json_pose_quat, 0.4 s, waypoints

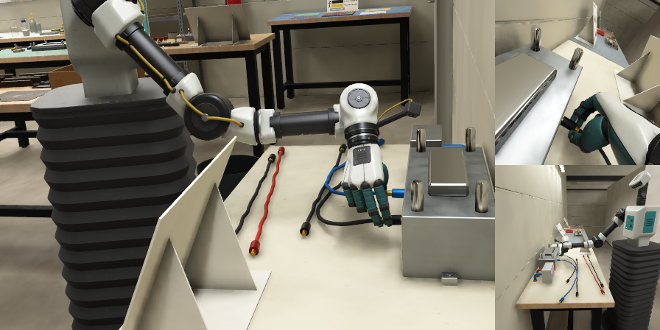R 531 -465 54, 21 -7 -97, -34 -94 0, 12, tips 15 31 124, 23 59 125, 6 56 125, -10 40 64, -21 39 58. Base. Camera 298 -1586 521, -1 96 -29, 100 -2 -9
{"arm": {"position": [0.531, -0.465, 0.054], "rotation": [0.018, 0.979, -0.170, 0.111], "gripper": 0.012, "thumb": [0.015, 0.031, 0.124], "index": [0.023, 0.059, 0.125], "middle": [0.006, 0.056, 0.125], "ring": [-0.010, 0.040, 0.064], "little": [-0.021, 0.039, 0.058]}, "base": [0.000, 0.000, 0.000]}

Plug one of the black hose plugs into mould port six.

{"arm": {"position": [0.532, -0.467, 0.056], "rotation": [0.012, 0.986, -0.139, 0.087], "gripper": 0.000, "thumb": [0.018, 0.057, 0.114], "index": [0.022, 0.045, 0.120], "middle": [0.005, 0.044, 0.118], "ring": [-0.010, 0.040, 0.060], "little": [-0.020, 0.039, 0.055]}}
